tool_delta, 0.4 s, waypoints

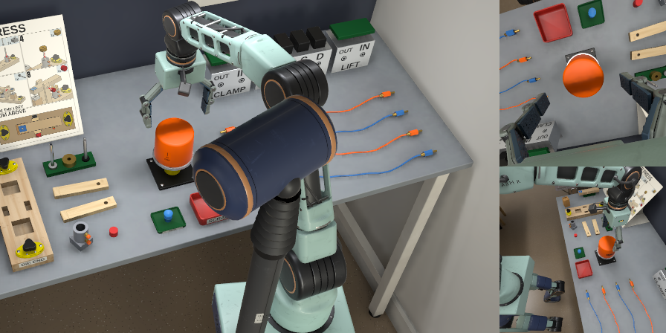R -2 1381 1313, 0 100 0, -91 0 -41, 128. Base. Camera 2427, 9 76 65, 99 -12 0

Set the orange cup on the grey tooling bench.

R500502567500500500484 B500500500
